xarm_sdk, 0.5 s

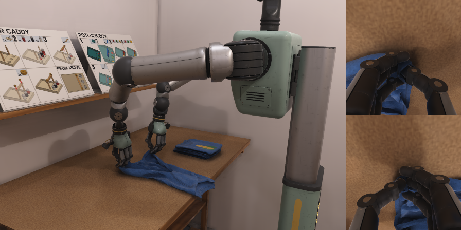R 579 -121 849, 9 13 -99, -99 9 -8, 0, tips 0 -5 142, 23 3 144, 0 12 147, -23 4 144. L 610 94 847, 6 -15 -99, 98 -19 9, 0, tips 0 3 143, 23 0 143, 0 -12 148, -23 1 144. Base. Camera -178 1139 1363, 45 -86 -22, -88 -47 4
right.set_servo_cartesian([578.9, -120.6, 849.0, -175.3, 8.1, -94.6])
right.set_gripper_position(0)
right.move_thumb(0.0, -4.5, 142.3)
right.move_index(23.0, 3.4, 143.8)
right.move_middle(0.0, 12.4, 146.8)
right.move_ring(-23.0, 3.7, 144.3)
left.set_servo_cartesian([610.2, 94.1, 846.6, 174.8, 8.0, 78.2])
left.set_gripper_position(0)
left.move_thumb(0.0, 2.6, 142.6)
left.move_index(23.0, 0.2, 143.4)
left.move_middle(0.0, -12.2, 148.2)
left.move_ring(-23.0, 0.7, 143.9)
base.move(0.0, 0.0, 0.0)

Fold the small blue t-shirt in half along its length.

right.set_servo_cartesian([588.2, -104.9, 853.9, -174.7, 9.0, -96.0])
right.set_gripper_position(3)
right.move_thumb(0.0, 1.4, 139.0)
right.move_index(23.0, 3.9, 143.7)
right.move_middle(0.0, 3.6, 143.6)
right.move_ring(-23.0, 3.9, 143.6)
left.set_servo_cartesian([613.6, 76.4, 850.6, 174.7, 8.2, 79.7])
left.move_thumb(0.0, -4.5, 139.1)
left.move_index(23.0, -0.2, 143.8)
left.move_middle(0.0, 0.0, 143.2)
left.move_ring(-23.0, 0.9, 143.8)
